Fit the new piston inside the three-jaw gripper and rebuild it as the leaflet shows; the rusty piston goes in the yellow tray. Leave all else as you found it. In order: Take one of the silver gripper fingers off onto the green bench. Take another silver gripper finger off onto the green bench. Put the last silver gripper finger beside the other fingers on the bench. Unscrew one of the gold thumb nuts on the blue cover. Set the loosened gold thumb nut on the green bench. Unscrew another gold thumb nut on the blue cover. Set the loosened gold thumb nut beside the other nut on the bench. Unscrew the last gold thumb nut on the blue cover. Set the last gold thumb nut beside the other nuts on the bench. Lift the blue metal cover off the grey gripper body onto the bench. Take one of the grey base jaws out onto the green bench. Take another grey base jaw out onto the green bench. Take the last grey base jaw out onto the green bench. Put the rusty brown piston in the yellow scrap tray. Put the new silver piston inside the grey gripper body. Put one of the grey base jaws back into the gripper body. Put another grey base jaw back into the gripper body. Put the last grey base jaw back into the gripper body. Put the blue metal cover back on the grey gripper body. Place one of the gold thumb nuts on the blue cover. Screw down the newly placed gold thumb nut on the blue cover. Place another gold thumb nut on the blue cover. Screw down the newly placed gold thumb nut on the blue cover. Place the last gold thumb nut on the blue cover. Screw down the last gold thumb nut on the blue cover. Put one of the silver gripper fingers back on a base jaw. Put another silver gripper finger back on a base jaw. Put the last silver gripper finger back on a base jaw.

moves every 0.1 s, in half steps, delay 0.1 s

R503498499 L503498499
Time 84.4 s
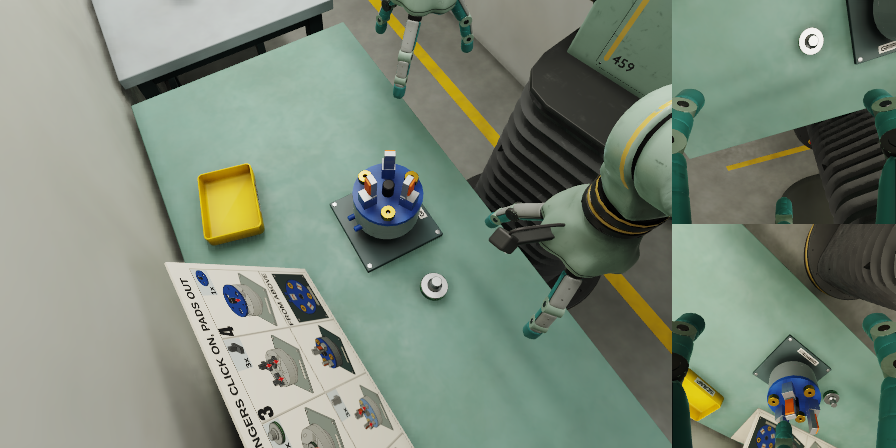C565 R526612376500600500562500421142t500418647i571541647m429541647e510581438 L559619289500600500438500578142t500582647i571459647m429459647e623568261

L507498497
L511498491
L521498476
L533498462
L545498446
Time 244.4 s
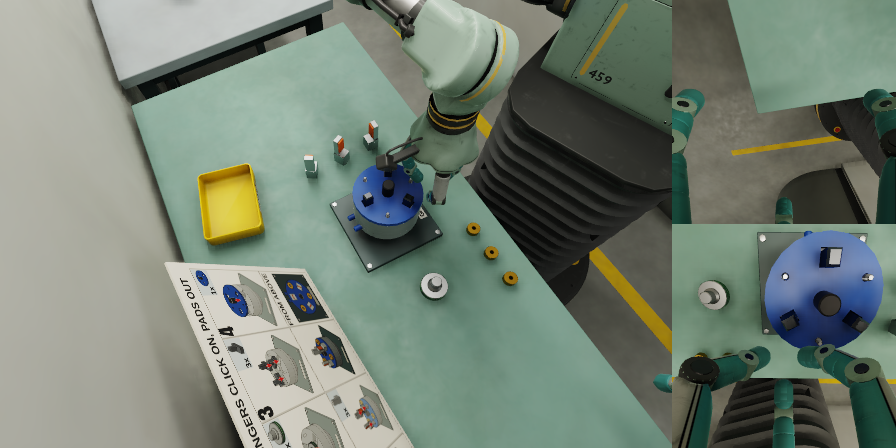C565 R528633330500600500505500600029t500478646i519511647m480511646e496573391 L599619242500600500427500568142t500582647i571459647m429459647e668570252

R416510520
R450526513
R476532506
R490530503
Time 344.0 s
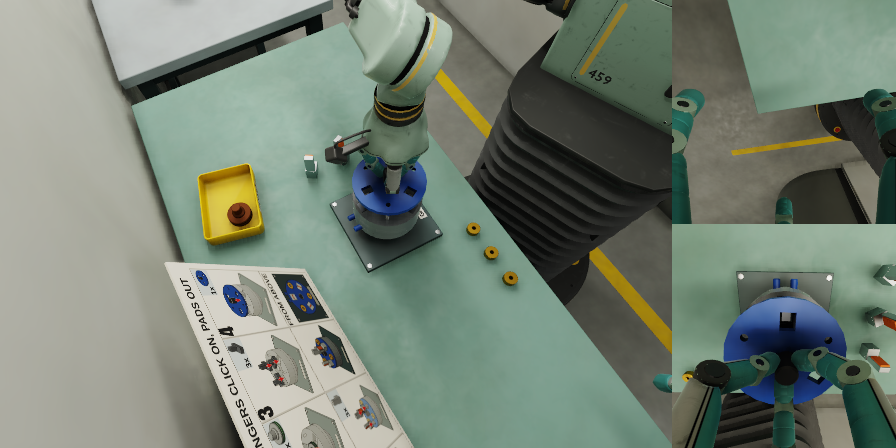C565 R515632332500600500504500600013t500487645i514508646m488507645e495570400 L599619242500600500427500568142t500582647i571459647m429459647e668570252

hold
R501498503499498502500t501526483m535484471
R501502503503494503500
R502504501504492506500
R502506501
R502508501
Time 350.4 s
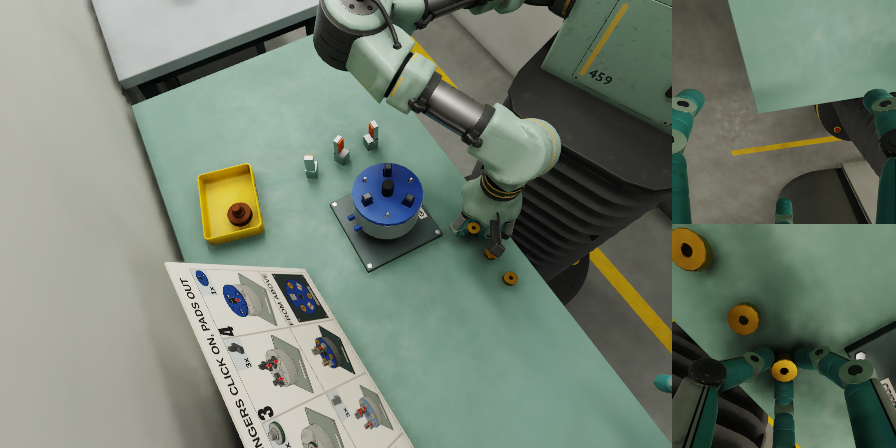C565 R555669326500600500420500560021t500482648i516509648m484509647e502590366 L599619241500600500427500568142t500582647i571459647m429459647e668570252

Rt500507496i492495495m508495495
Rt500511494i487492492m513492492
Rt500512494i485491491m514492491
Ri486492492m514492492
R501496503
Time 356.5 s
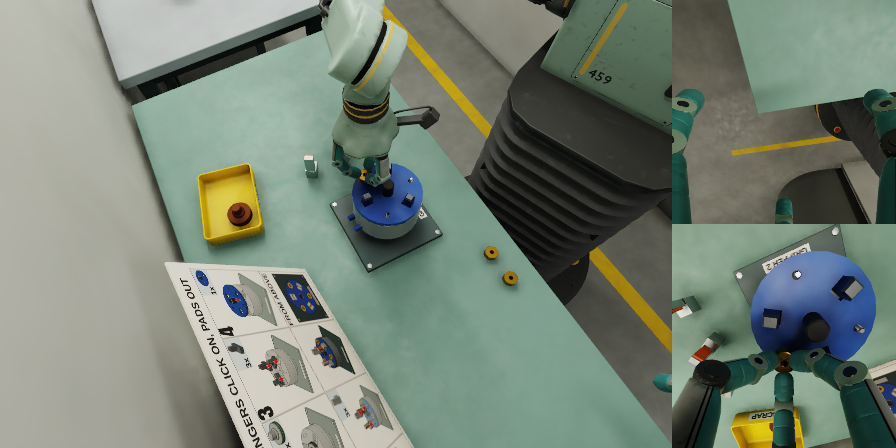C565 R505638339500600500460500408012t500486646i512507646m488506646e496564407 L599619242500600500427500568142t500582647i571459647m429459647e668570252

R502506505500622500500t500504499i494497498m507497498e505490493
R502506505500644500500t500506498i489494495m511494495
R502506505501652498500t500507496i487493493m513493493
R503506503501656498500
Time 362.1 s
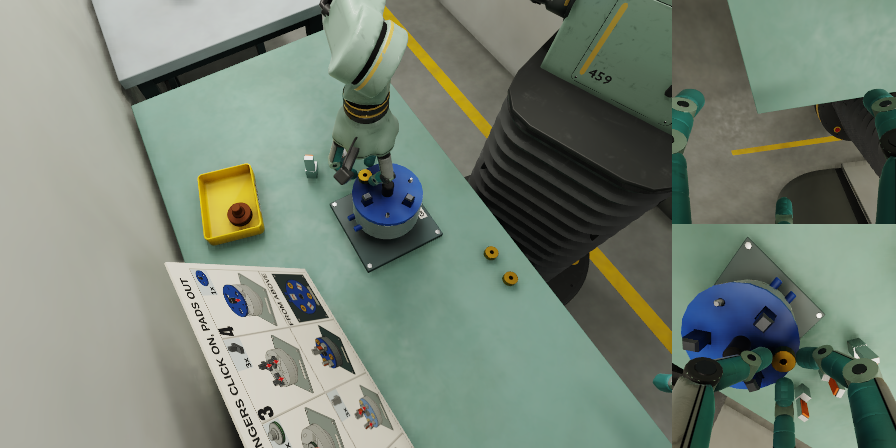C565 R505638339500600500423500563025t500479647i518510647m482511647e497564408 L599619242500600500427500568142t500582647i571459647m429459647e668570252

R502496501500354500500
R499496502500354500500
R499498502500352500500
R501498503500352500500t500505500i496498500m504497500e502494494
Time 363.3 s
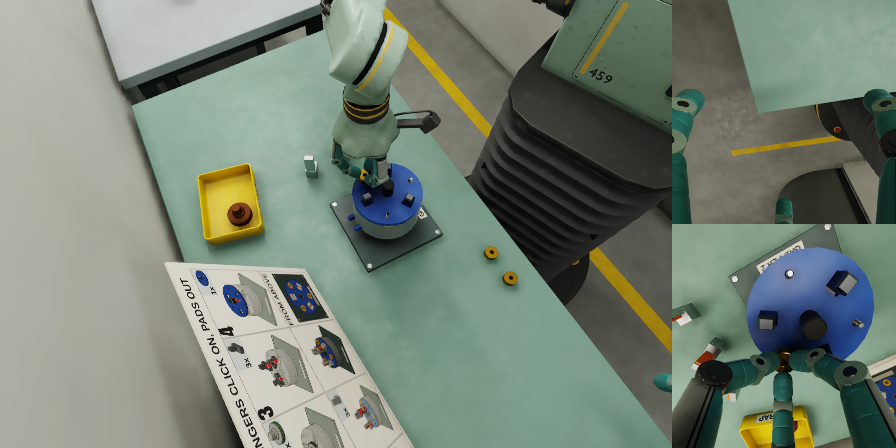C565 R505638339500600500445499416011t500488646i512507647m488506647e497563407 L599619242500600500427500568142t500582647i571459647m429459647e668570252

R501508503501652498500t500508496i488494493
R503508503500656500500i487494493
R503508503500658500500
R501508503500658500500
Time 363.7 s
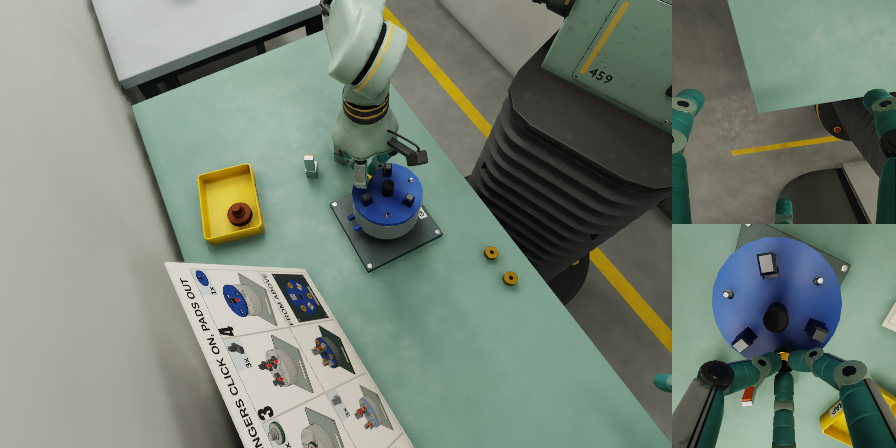C565 R505639339500600500402500478009t500489646i512506646m489506646e497564407 L599619242500600500427500568142t500582647i571459647m429459647e667570252

R501508503500658500500e495512496
R501508503500658500500e497508497
R501508503498658499500e497508497
R501508503498658499500
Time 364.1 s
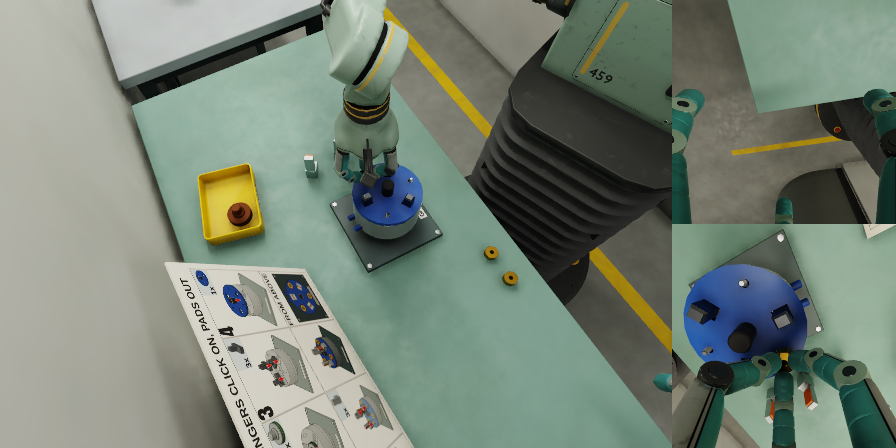C565 R505639339500600500418500558009t500489646i512506646m489506646e496565407 L599619242500600500427500568142t500582647i571459647m429459647e667570252

R501508503498658499500
R501508503501658498500
R501508503501658498500
R501508503501658498500
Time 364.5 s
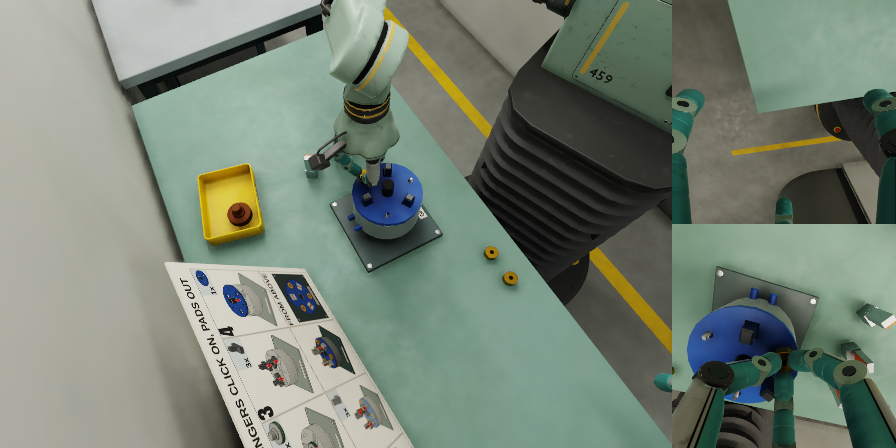C565 R505639339500600499488501599009t500489646i512506646m489506646e496566408 L599619242500600500427500568142t500582647i571459647m429459647e667570252

R501508503500658500500
R501508503500658500500e496512494
R501508503500656500500e498508495
R499508504500656500500
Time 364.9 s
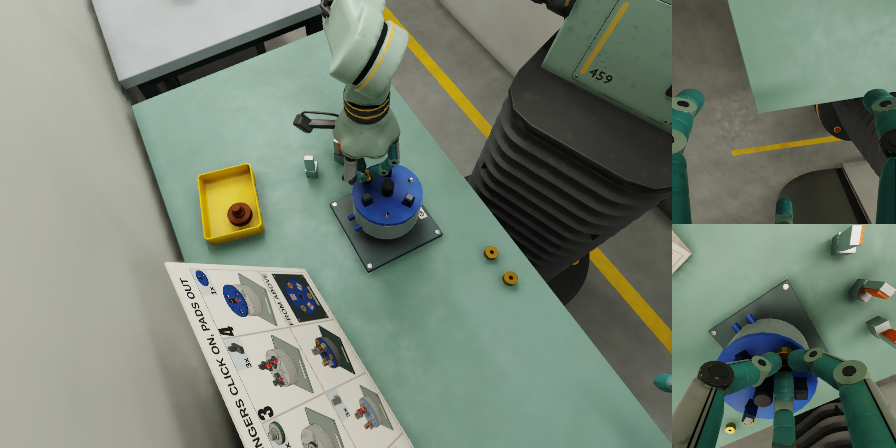C565 R505639339500600499565501576009t500489646i512506646m489506646e495567408 L599619242500600500427500568142t500582647i571459647m429459647e667570252

R499508504501658498500
R499508504501658498500
R500508504501658498500
R500508504501658498500
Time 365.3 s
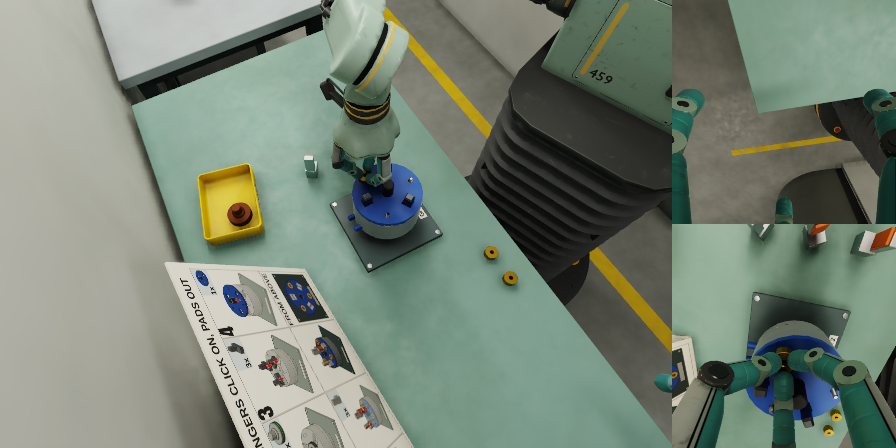C565 R505639339500600500600500503009t500489646i512506646m489506646e495568408 L599619241500600500427500568142t500582647i571459647m429459647e667570252

R500508504500658500500e495514496
R500508504501658498500e495514496
R500508504501658498500
R500508504501650498500
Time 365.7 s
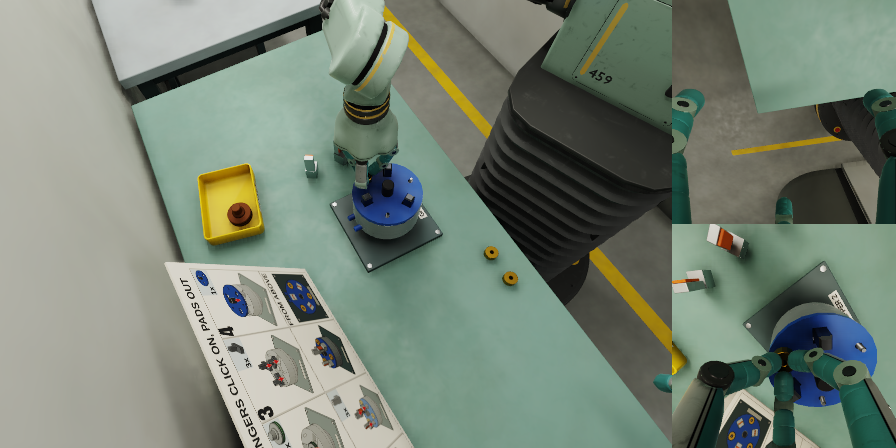C565 R505639339500600499569500428009t500489646i512506646m489506646e494570408 L599619242500600500427500568142t500582647i571459647m429459647e667570252

R500508504501612498500
hold
R502508505500530500500
hold
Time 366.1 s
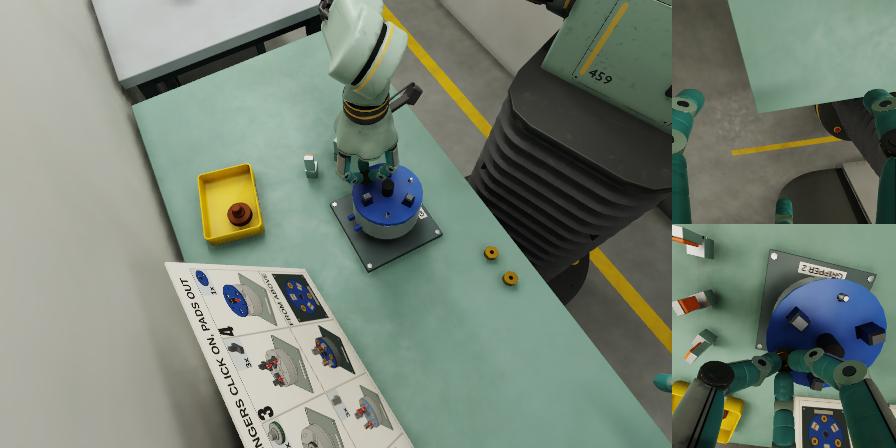C565 R505639339500600500512500401009t500489646i512506646m489506646e494572408 L599619242500600500427500568142t500582647i571459647m429459647e667570252

hold
hold
hold
R500502504501488498500
R500498504501468498500t500504497i492496495m509495495
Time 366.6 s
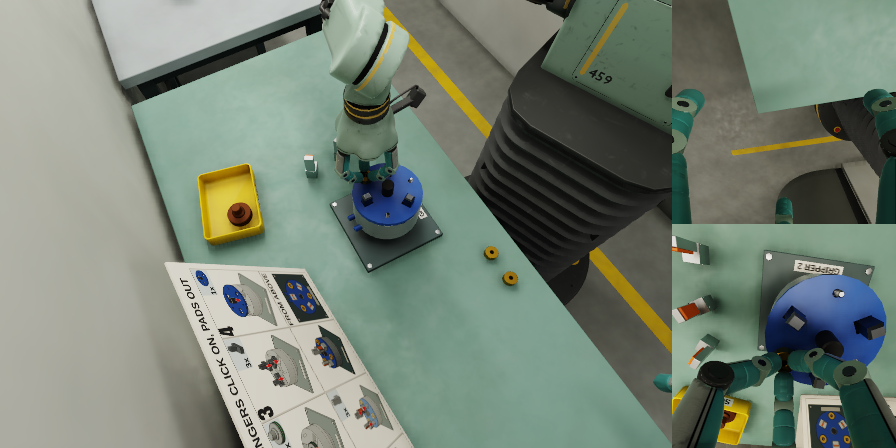C565 R505639339499600499507499400009t500489646i512506646m489506647e494572408 L599619242500600500427500568142t500582647i571459647m429459647e667570252

R500496504503432499500t500497499i500501498m501500498
R501496503502398501500t500492501i505504500m495503500
R503496503500372500500t500490502i506504501m494504501
R503496503500358500500t500493501m494504501e504486495
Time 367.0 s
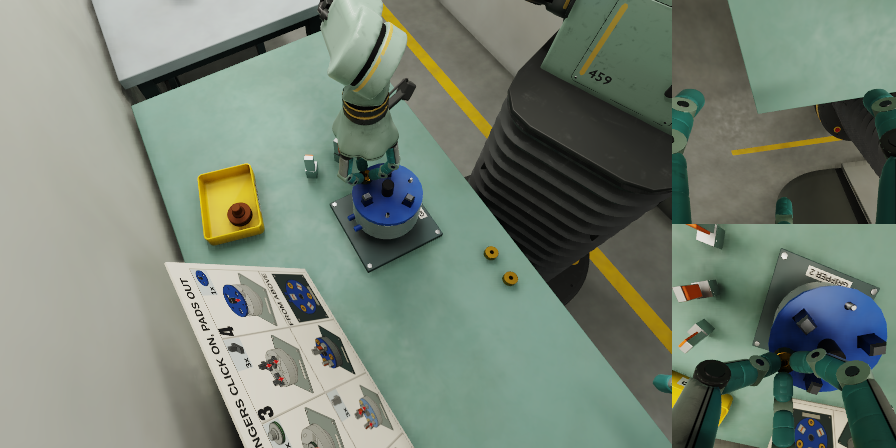C565 R505639339500600500543500410015t500484646i514508645m487507646e494571408 L598619241500600500427500568142t500582647i571459647m429459647e668570252

R501496503500354500500i503501501
R501496503500352500500m499501500
R502498501500352500500
R502498501500352500500
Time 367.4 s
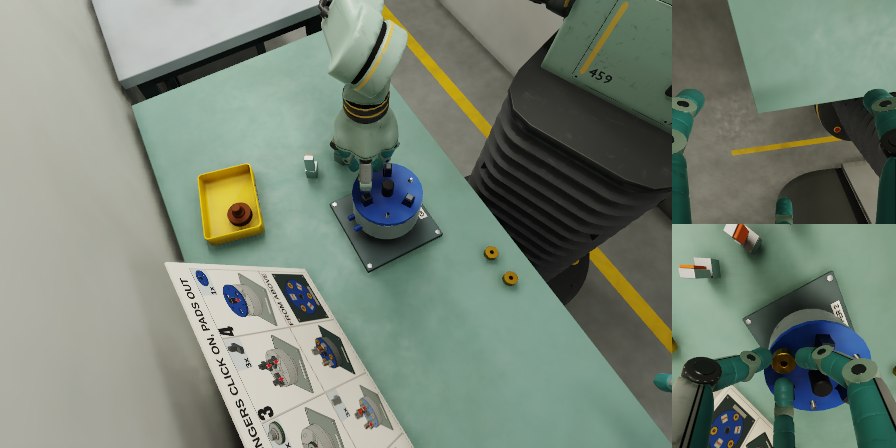C565 R505638339500600500594500466025t500479646i517510647m482510647e495569408 L599619242500600500427500568142t500582647i571459647m429459647e668570252

R502498501500352500500
R501498503500354500500e507488494
R501498503500354500500
R501498503500352500500
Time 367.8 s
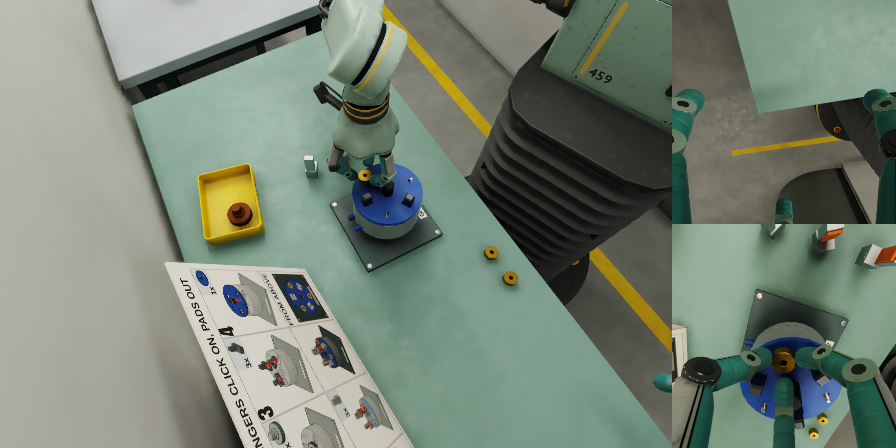C565 R505639339500600500590500543025t500479646i518510647m482510647e495567408 L599619242500600500427500568142t500582647i571459647m429459647e668570252

R501496503500352500500
R501498503500352500500
R501498503498352499500
R502498501498352499500
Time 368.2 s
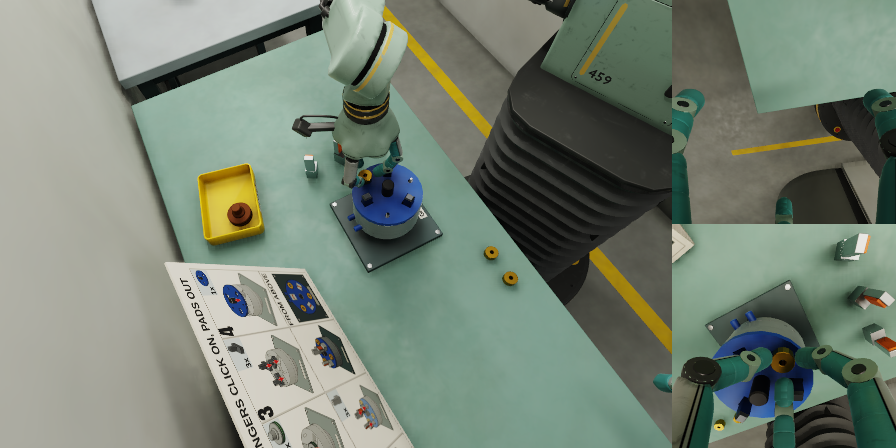C565 R505639339500600501532500595025t500479646i518510647m482510647e496566408 L599619242500600500427500568142t500582647i571459647m429459647e668570252

R502498501498352499500e502494494
R501496503499352502500
R501496503499352502500
R501498503500352500500
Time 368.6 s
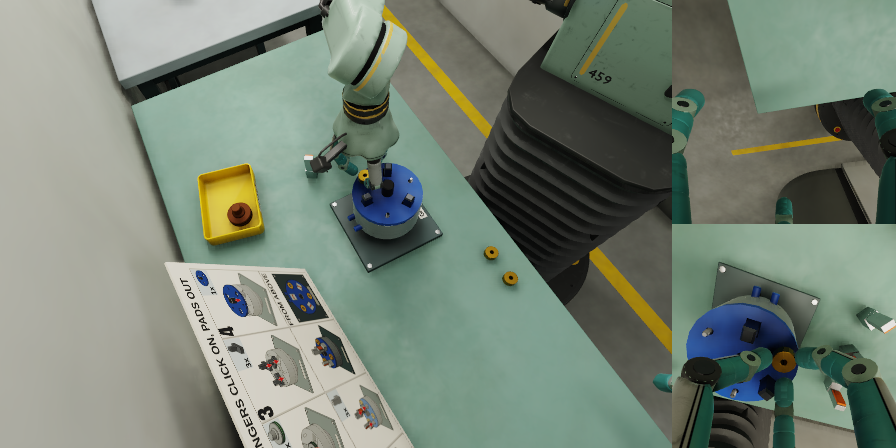C565 R505638339500600500464500593025t500479646i518510647m482510647e496565408 L599619242500600500427500568142t500582647i571459647m429459647e667570252

R502498501500354500500
R500498500500354500500
R499498502500352500500e505492493
R501498503500352500500
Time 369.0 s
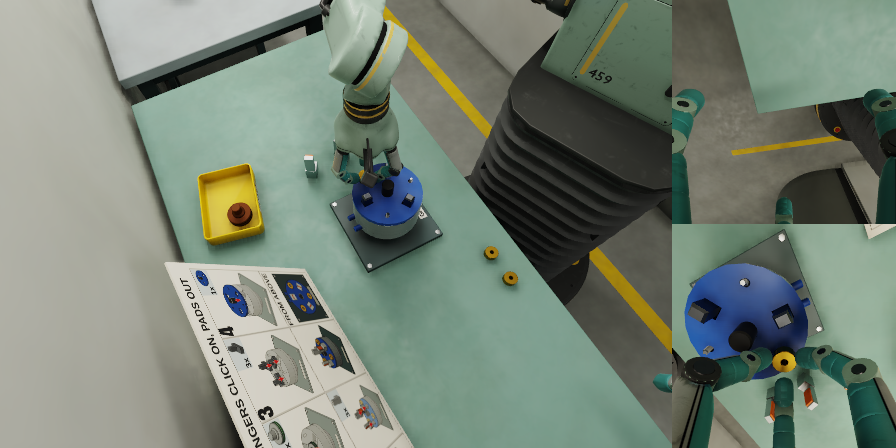C565 R505638339500600500408500540025t500479646i518510647m482510647e496565408 L599619242500600500427500568142t500582647i571459647m429459647e668570252

R501498503500352500500
R501498503500352500500t500503501i496498500m504498500
R501498503500352500500t500504501m504497500
R501498503500358500500t500504500i495497500m505497500
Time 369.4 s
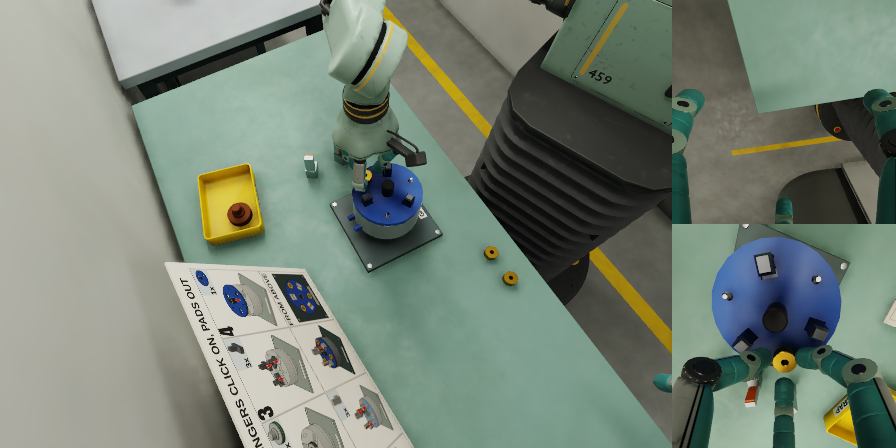C565 R505639339500600500408500462024t500480646i517510647m483510647e497564407 L599619242500600500427500568142t500582647i571459647m429459647e668570252

R502502501500382500500t500506500i495497500m505497500
R502508501500420500500t500504498i496498498m504498498
R502508501500494500500t500507497i492495496m508496496
R501508503500566500500t500509495i488492493m513494493e498504493
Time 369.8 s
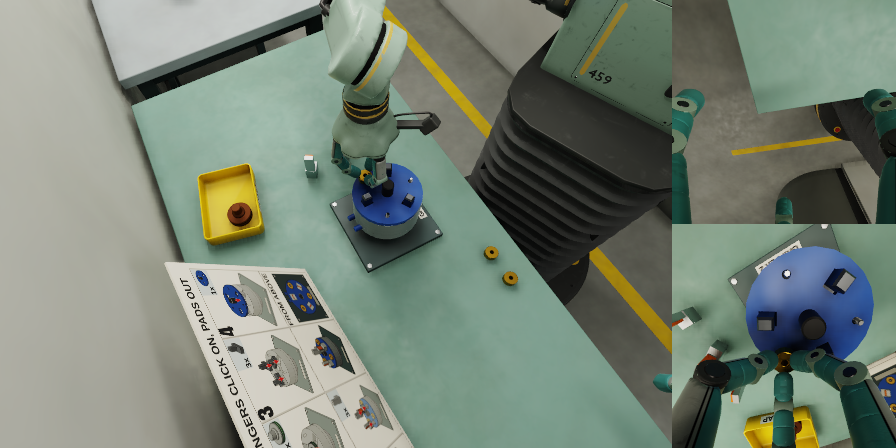C565 R505639339500600500451500413012t500486647i512508647m487506647e497564407 L599619242500600500427500568142t500582647i571459647m429459647e668570252

R502506505500618500500t500509496i488492493m514494493e498504495
R502506505501644498500t500508497
R502506505501654498500
R503506503501656498500
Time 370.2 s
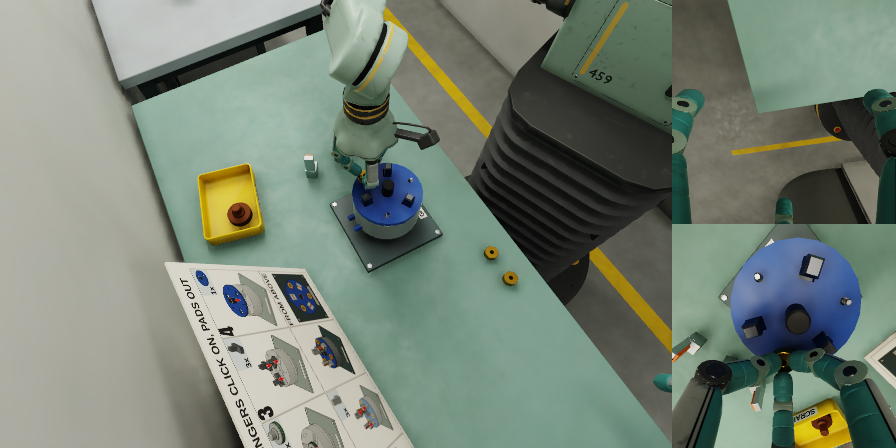C565 R505639339500600499419499441010t500489645i512506646m488506646e497564407 L599619242500600500427500568142t500582647i571459647m429459647e667570252

R503506503501658498500
R501506503500658500500e498508495
R501506503500658500500
R501506503500658500500
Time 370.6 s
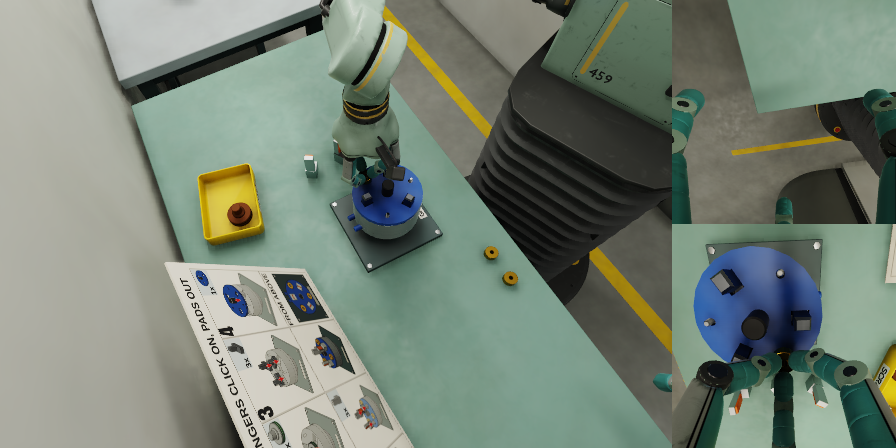C565 R505639339500600499402500520009t500489645i512506646m488506646e496565408 L599619242500600500427500568142t500582647i571459647m429459647e667570252

R501506503501658498500
R501506503501658498500
R501506503501658498500
R501506503500658500500e496508494
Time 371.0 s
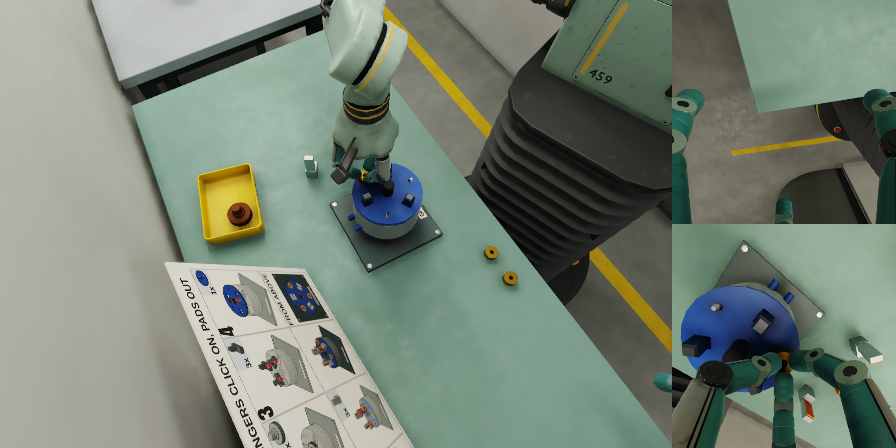C565 R505639339500600500449500586009t500489645i512506646m489506646e496566408 L599619242500600500427500568142t500582647i571459647m429459647e667570252

R501506503500658500500
R501506503500658500500
R499506502500658500500
R499506502501658498500
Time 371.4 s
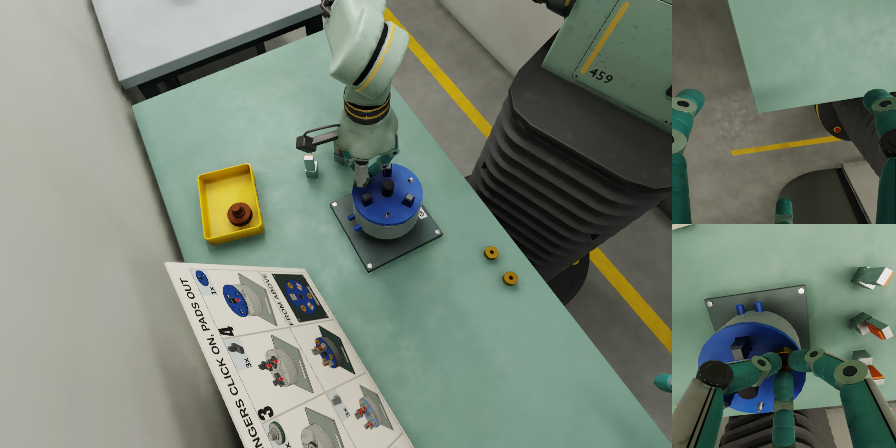C565 R506639339500600500530501596009t500489645i512506646m489506646e495567408 L599619242500600500427500568142t500582647i571459647m429459647e667570252

R499506502501658498500
R499506504500658500500e496514494
R499506504500658500500
R500506504500658500500
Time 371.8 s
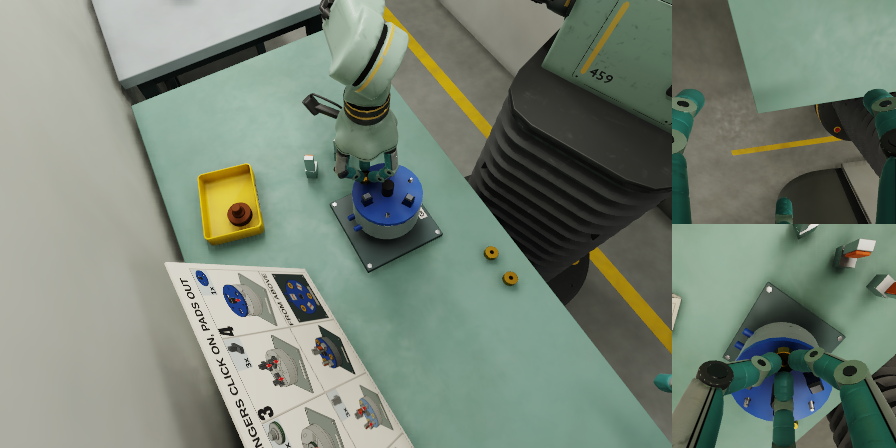C565 R506639339500600500591500542009t500489645i512506646m489506646e495569408 L599619242500600500427500568142t500582647i571459647m429459647e667570252

R500506504500658500500
R500506504501658498500e495514496
R500506504501658498500
R500506504501658498500
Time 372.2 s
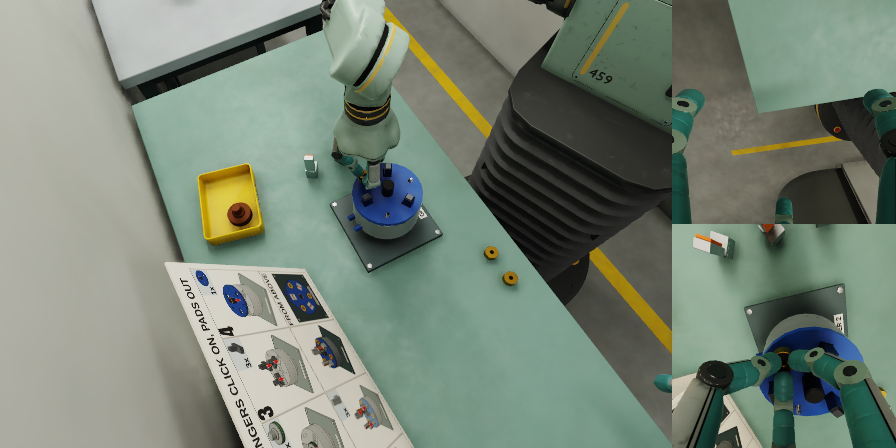C565 R505639339500600500592500461009t500489646i512506646m489506646e494570408 L599619241500600500427500568142t500582647i571459647m429459647e667570252

R500506504500658500500
R500506504500650500500
R502506505500612500500
hold
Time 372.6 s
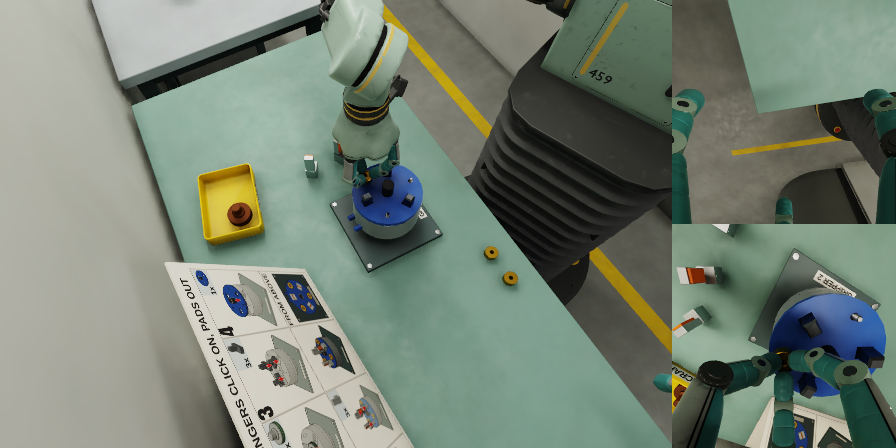C565 R505639338499600500525500403009t500489646i512506646m489506646e493572408 L599619242500600500427500568142t500582647i571459647m429459647e667570252

R502506505501530498500
hold
hold
hold
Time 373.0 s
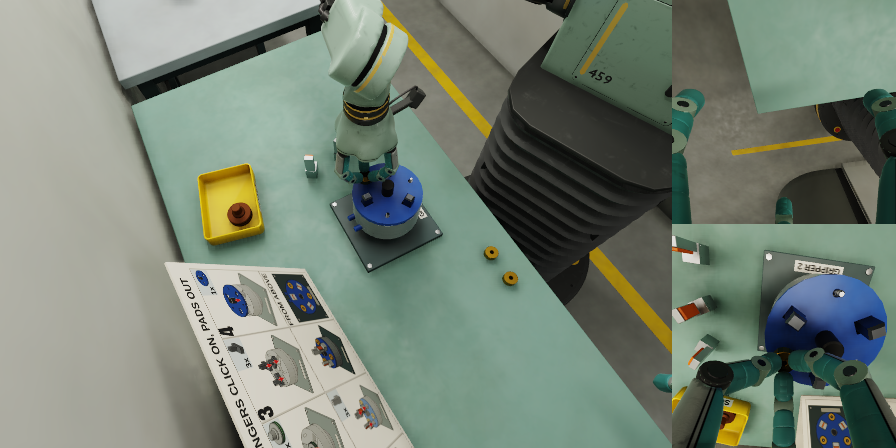C565 R505639339500600500507500400009t500489645i512506646m489506646e493573408 L599619242500600500427500568142t500582647i571459647m429459647e667570252

R502502505500488500500m512493493
R502496505500468500500t500503498i491496496m508496496e503492497
R502496505500430500500t500496500i499500499m500500499
R502496505500398500500t500492501i505503500m495504500
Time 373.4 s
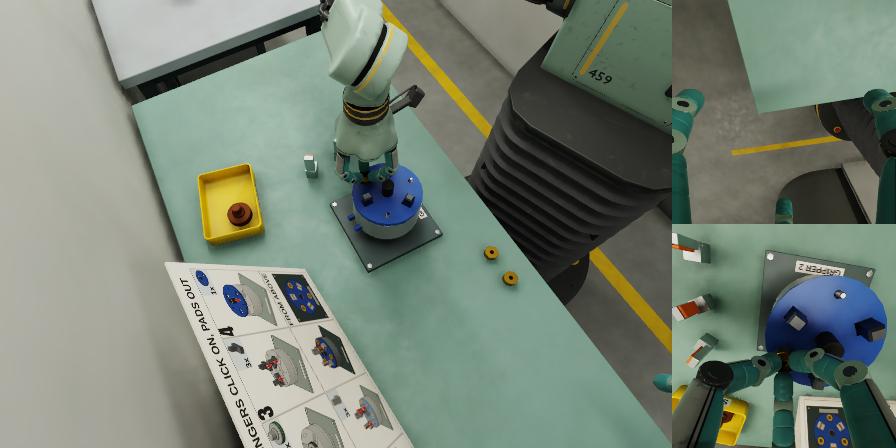C565 R505639339500600500516500401010t500489645i512506646m488506646e493572408 L599619241500600500427500568142t500582647i571459647m429459647e668570252

R500496504500372500500t500491501i506504500m494505500
R501496503500360500500t500494501i507503501m494505501
R500496500500354500500i503502501m497502501
R502498501500352500500e505486491
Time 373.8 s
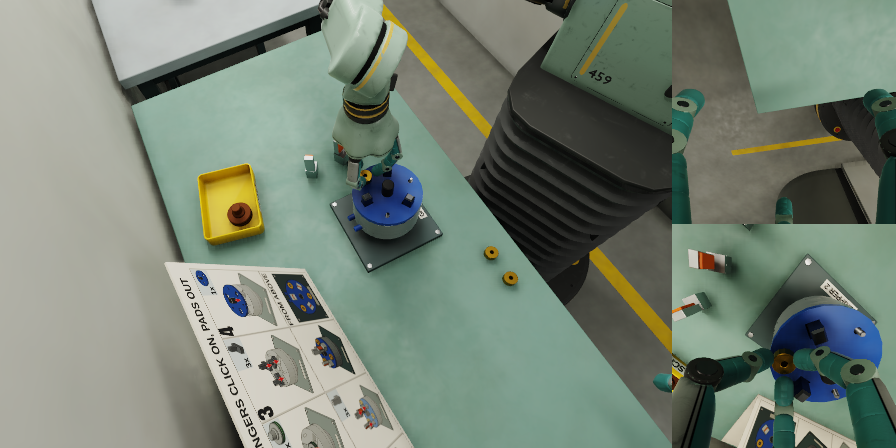C565 R505639339500600500566500425023t500480646i517510646m483510646e494571408 L599619242500600500427500568142t500582647i571459647m429459647e668570252

R502498501500352500500
R501498503499352502500
R501498503499352502500
R501498503499352502500
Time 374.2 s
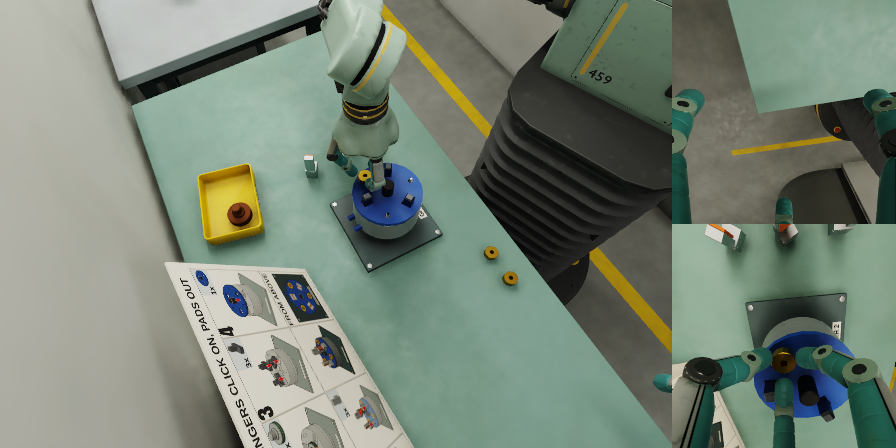C565 R505639339500600500600500495025t500480646i518511647m482511647e495569408 L599619242500600500427500568142t500582647i571459647m429459647e668570252

R501498503500354500500
R502498501500354500500
R502496501500354500500e505488493
R502496501500352500500
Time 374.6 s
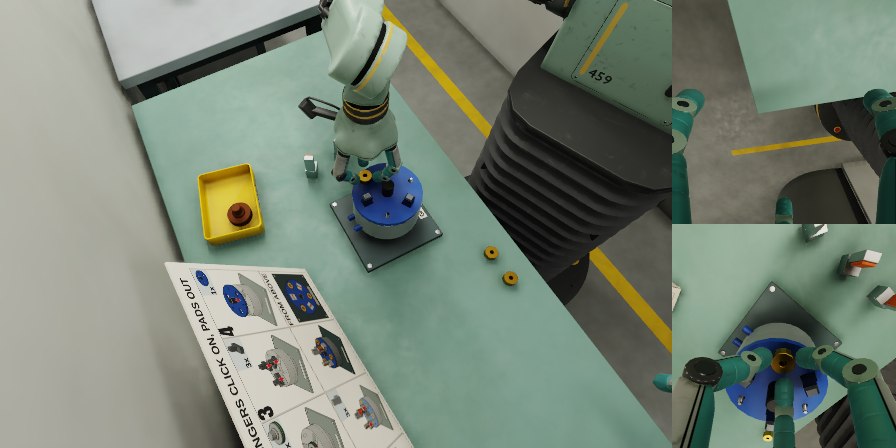C565 R505639339500600500574500567025t500480646i518511647m482511647e495568408 L599619242500600500427500568142t500582647i571459647m429459647e668570252

R501496503499352502500
R501498503500352500500
R501498503500352500500
R501498503500352500500
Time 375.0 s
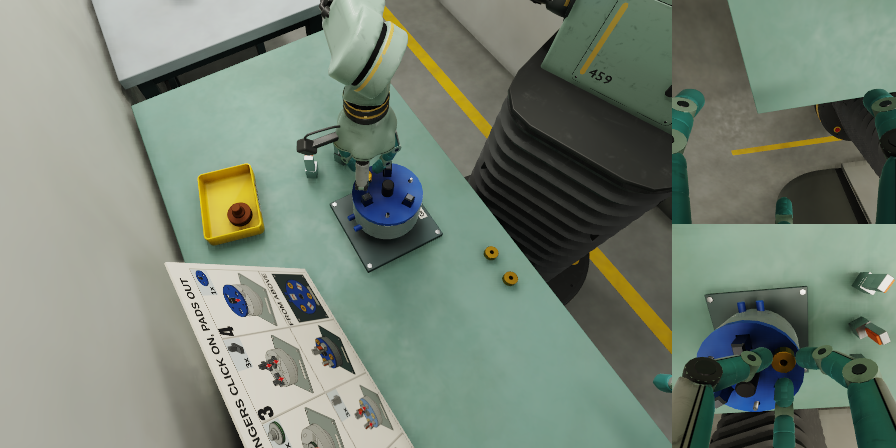C565 R505639339500600500504500600025t500480646i518511647m482511647e496566408 L599619242500600500427500568142t500582647i571459647m429459647e668570252

R501498503500352500500
R501498503500352500500e504492495
R501498503500352500500
R501498503500354500500
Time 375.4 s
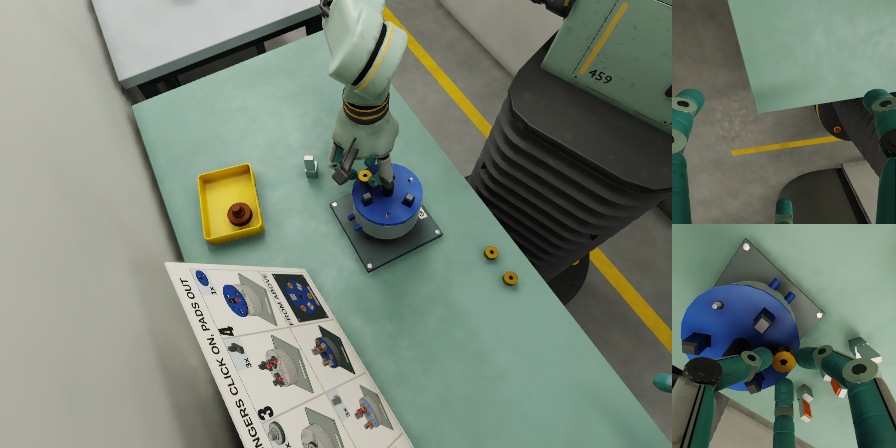C565 R505639339500600500431500572025t500480646i518511647m482511647e496566408 L599619242500600500427500568142t500582647i571459647m429459647e668570252

R502498501500354500500
R502498501500352500500
R502498501500352500500
R501498503500352500500t500504500i496497500m504497500e503492497
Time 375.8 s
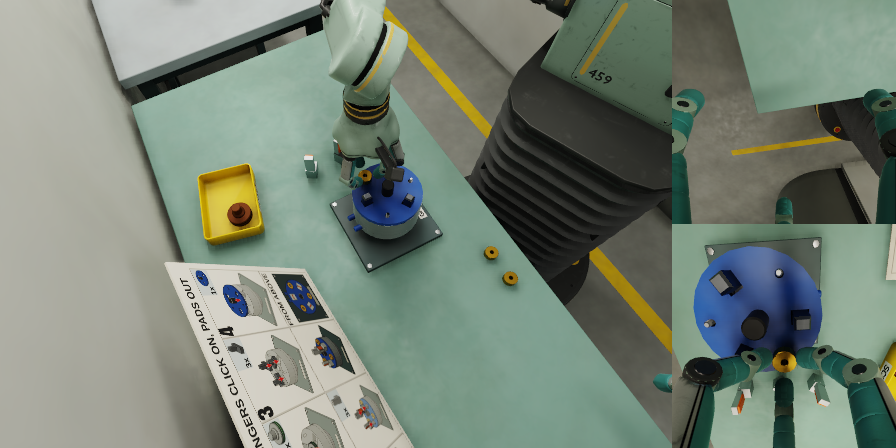C565 R505639339500600500400500502025t500480646i518511647m482511647e496565407 L599619242500600500427500568142t500582647i571459647m429459647e668570252

R501498503500352500500t500505500m505497500
R501498503500358500500t500505500i495497500m505497500
R502502501500382500500t500505500i495497500m505497500
R501506503500422500500t500503499i495498498m505497498
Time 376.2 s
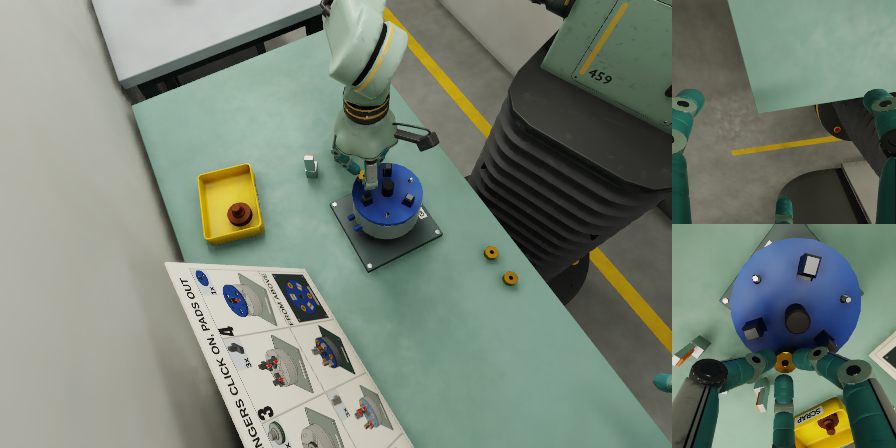C565 R505639339500600500429500430016t500484647i514508647m486508647e497563407 L599619242500600500427500568142t500582647i571459647m429459647e668570252

R501508503500494500500t500506498i492495496m508495496
R501508503500566500500t500506497i491494495m510495495
R500506504501618498500t500506497i490494495m511496495
R500506504501644498500t500506497i489494494m512495494e496510494
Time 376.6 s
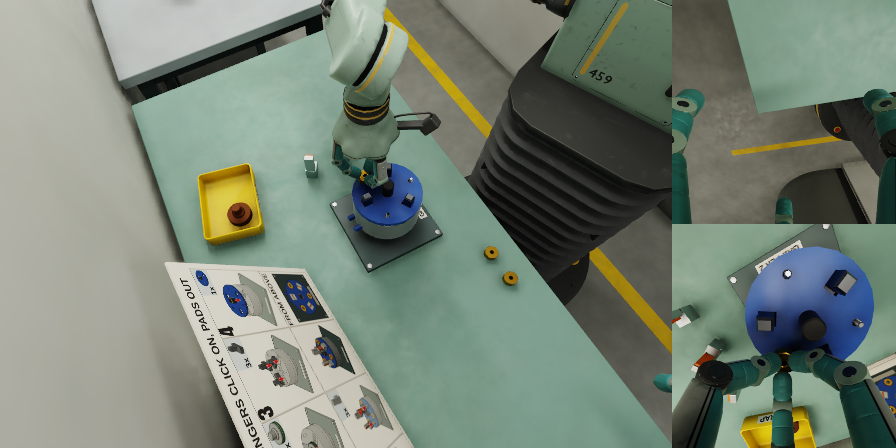C565 R505639339499600499444499417010t500489645i512507646m488506646e497564407 L599619242500600500427500568142t500582647i571459647m429459647e668570252

R500506504501654498500i488493494m513494493
R503506503501656498500t500507497i487493493m514494493
R503506503500658500500
R503506503500658500500
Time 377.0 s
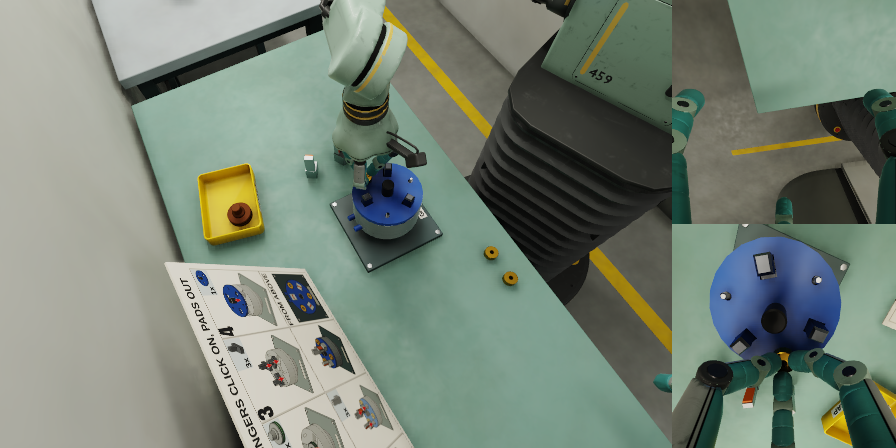C565 R505639339500600500400500490009t500489645i512506646m488506646e496565407 L599619242500600500427500568142t500582647i571459647m429459647e667570252

R503506503500658500500e498508495
R501506503501658498500
R501506503501658498500
R501506503501658498500
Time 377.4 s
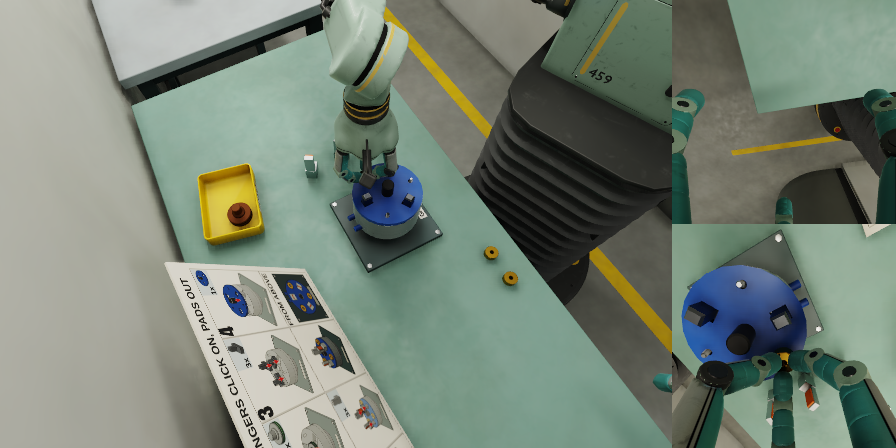C565 R505639339500600500419500559009t500489645i512506646m488506646e496565407 L599619242500600500427500568142t500582647i571459647m429459647e667570252

R501508503500658500500
R501508503500658500500
R501508503500658500500e495510496
R501506503500656500500
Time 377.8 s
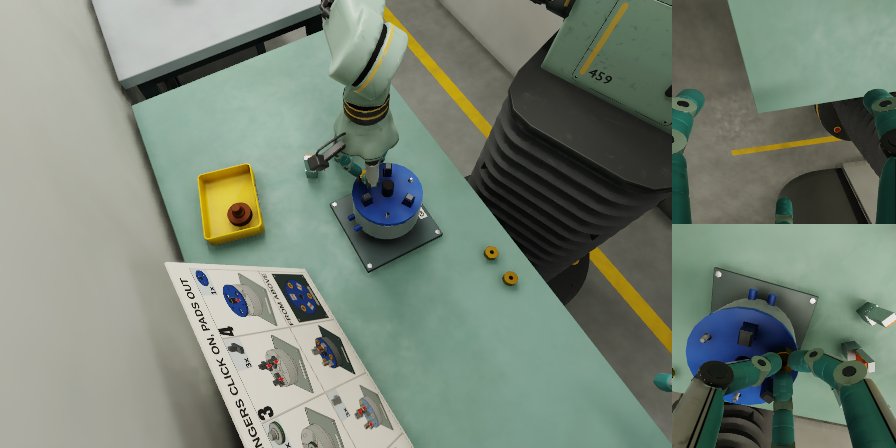C565 R505639339500600500500500600009t500489646i512506646m488506646e495567408 L599619242500600500427500568142t500582647i571459647m429459647e667570252

R501506503500656500500
R501508503500658500500
R499508502500658500500
R499506502500658500500
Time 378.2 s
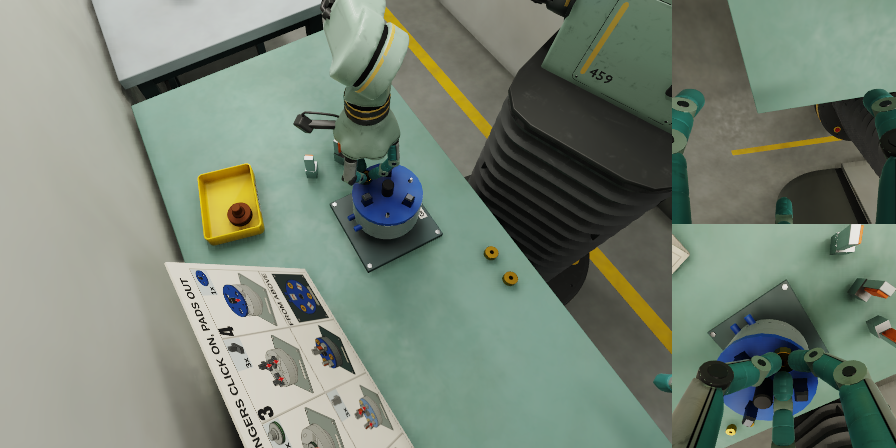C565 R506639339500600500566500575009t500489646i512506646m488506646e495568408 L599619242500600500427500568142t500582647i571459647m429459647e667570252

R499506504498658499500e494516498
R499508504498658499500
R499508504500658500500
R499508504501658498500
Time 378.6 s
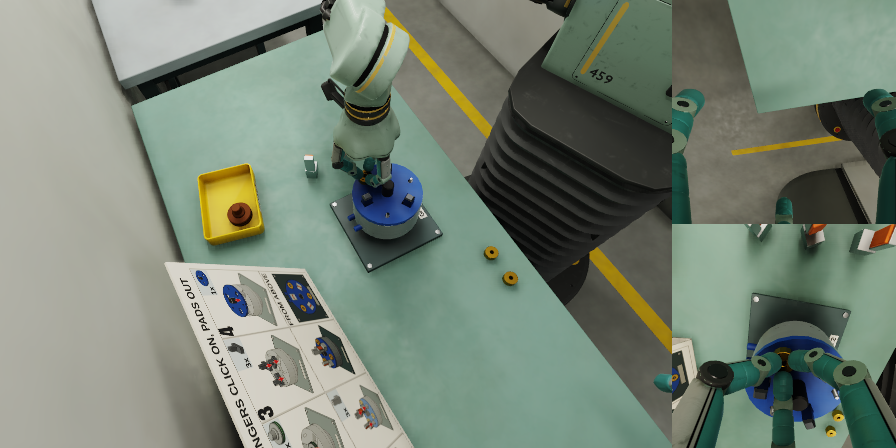C565 R506639339500600500600501501009t500489646i512506646m488506647e494570408 L599619242500600500427500568142t500582647i571459647m429459647e667570252

R500508504501658498500e495516496
R500508504501658498500e494516498
R500508504500658500500e495516496
R500508504500650500500e494516498
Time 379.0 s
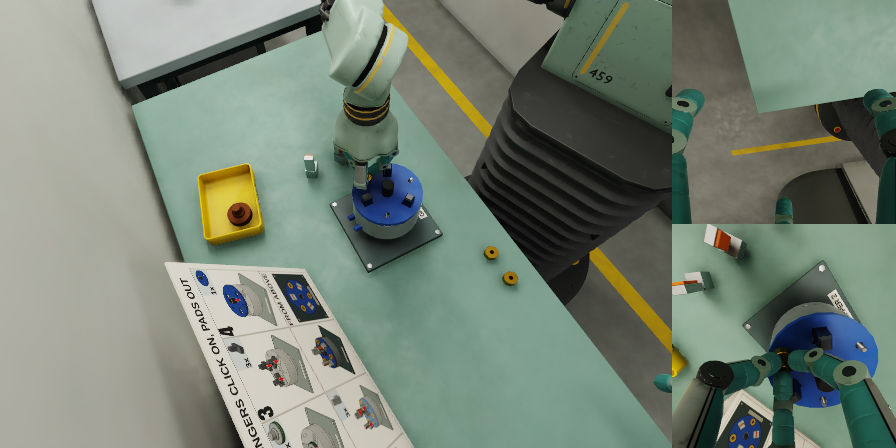C565 R505639339500600500560500420009t500489646i512506646m488506647e493572408 L599619242500600500427500568142t500582647i571459647m429459647e667570252

R500506504500612500500
hold
R500506504501530498500
hold
